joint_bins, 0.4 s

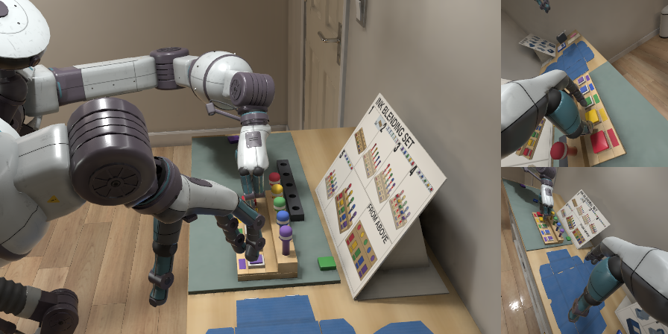R joints 88 112 -34 101 127 -74 -32, 499 -636 291, 0 0 -100, 87 50 0, 119, tips 21 -14 152, 30 130 154, 6 130 155. L joints 123 24 -80 99 103 -63 -25, 666 -154 81, 0 -2 -100, 12 99 -2, 24, tips 22 -26 153, 25 -86 155, 9 -56 79. Torso joints 281. Base. Camera 443 -1235 763, 18 86 -48, 98 -22 -3

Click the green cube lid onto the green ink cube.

127 128 129 128 128 128 128 255 128 128 128 128 128 128 128 128 128 143 100 132 89 139 118 123 45 128 125 128 127 127 128 128 129 136 127 128 128 128
